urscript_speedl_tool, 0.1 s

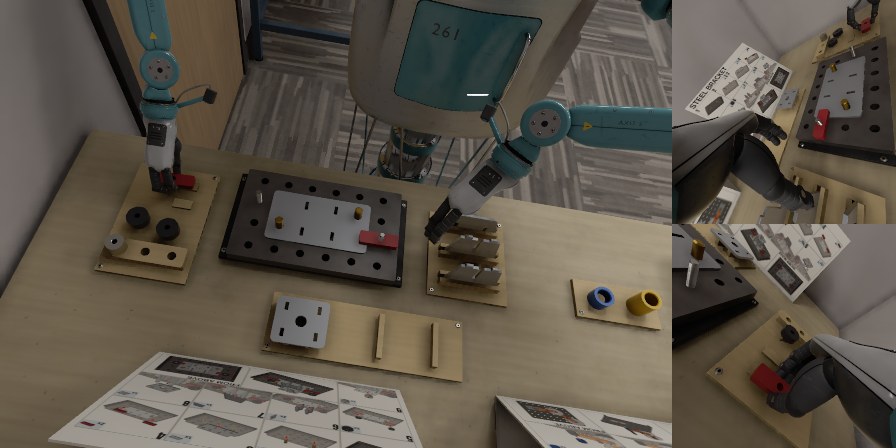R -261 772 518, 0 100 0, -13 0 -99, 21, tips 15 27 124, 21 62 126, 4 64 125. L 270 661 389, 0 100 0, 74 0 67, 83, tips 15 2 125, 24 -96 125, 7 -96 125. Base. Camera 800, 8 87 48, 100 -10 0

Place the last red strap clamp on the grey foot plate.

speedl(in_tool([0.000, 0.000, -0.081, 0.00, 0.00, 0.00]), a=5) # right
rq_move(238) # right
set_thumb([0.000, 0.000, 0.000]) # right
set_index([0.000, 0.000, 0.000]) # right
set_middle([0.000, 0.000, 0.000]) # right
speedl(in_tool([0.000, 0.000, 0.000, 0.00, 0.00, 0.00]), a=5) # left
rq_move(34) # left
set_thumb([0.000, 0.000, 0.000]) # left
set_index([0.000, 0.000, 0.000]) # left
set_middle([0.000, 0.000, 0.000]) # left
set_base([0.000, 0.000, 0.00])
